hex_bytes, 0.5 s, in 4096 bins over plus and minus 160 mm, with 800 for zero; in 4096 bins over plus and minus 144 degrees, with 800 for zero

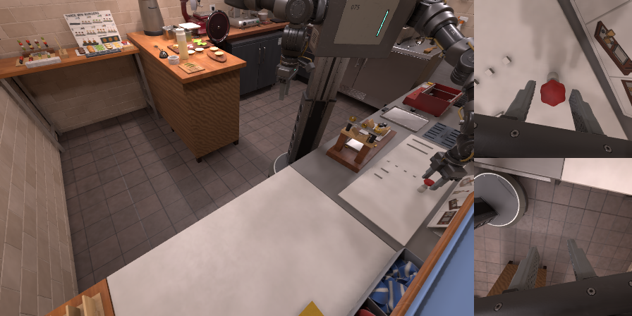R 198 398 771, 0 100 0, -51 0 -86, 42. L 805 648 509, 0 100 0, -16 0 -99, 50. Base. Camera 1580, 0 71 70, 100 0 0

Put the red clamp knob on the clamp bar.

8008008008008008009F47FB8037FB800800800FF6800800800
